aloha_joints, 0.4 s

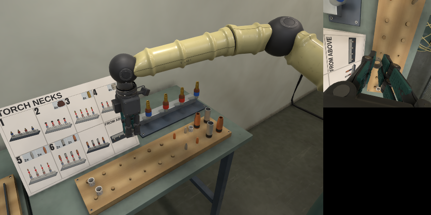R joints 110 -6 79 80 113 81 -13, 651 339 127, 0 1 -100, -100 -8 0, 17. Torso joints 559. Camera 55 452 643, 76 -29 -58, -37 -93 -2
[1.927, -0.107, 1.382, 1.393, 1.967, 1.415, -0.220, 0.15, 0.559]

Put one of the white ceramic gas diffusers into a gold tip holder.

[1.897, 0.013, 1.437, 1.385, 1.916, 1.506, -0.886, 0.09, 0.559]
